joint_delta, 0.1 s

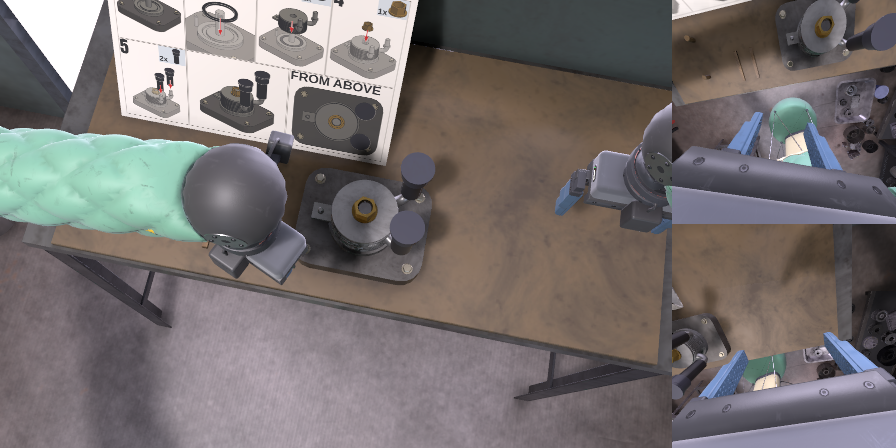R joints 145 80 -121 115 -73 108 47, 575 -537 225, 0 0 -100, -22 -98 0, 106. L joints 109 18 -76 114 -66 100 -116, 522 -117 256, 0 0 -100, -59 -81 0, 58. Torso joints 488. Camera 319 -196 1047, 29 -1 -96, -2 -100 1

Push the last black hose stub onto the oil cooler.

done
